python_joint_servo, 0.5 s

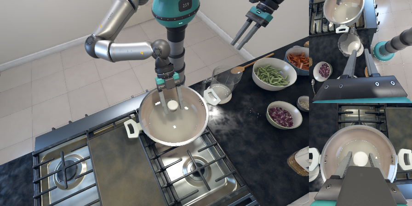R joints 42 62 -48 125 43 -81 59, 446 -245 156, 56 -6 -83, -12 -99 -1, 54. L joints 82 71 -78 127 -72 64 -39, 329 112 236, 6 -57 -82, -100 0 -7, 25. Torso joints 380. Camera 733 -397 720, -52 14 -84, 40 91 -9
right.servo_j([0.724, 1.087, -0.830, 2.176, 0.743, -1.420, 1.036])
right.gripper.move(0.054)
left.servo_j([1.423, 1.245, -1.362, 2.213, -1.256, 1.121, -0.689])
left.gripper.move(0.025)
torso.move(0.380)

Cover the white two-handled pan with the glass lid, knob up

right.servo_j([0.786, 1.116, -0.780, 2.263, 0.834, -1.528, 1.051])
right.gripper.move(0.070)
